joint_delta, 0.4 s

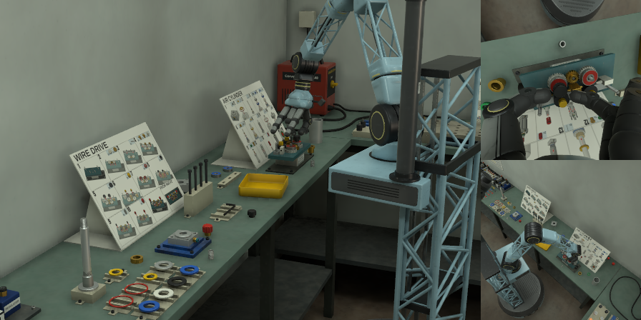R joints 37 25 9 115 8 46 -124, 564 -236 112, 1 19 -98, 2 98 19, 31, tips 0 -29 158, 30 122 159, 0 26 160, -30 125 157. Torso joints 480. Base. Camera -812 2098 809, 55 -78 -28, -82 -57 -1

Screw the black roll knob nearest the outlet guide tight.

R516521551480402531283489t500505500i500502498m500494500r500499500 B500500500
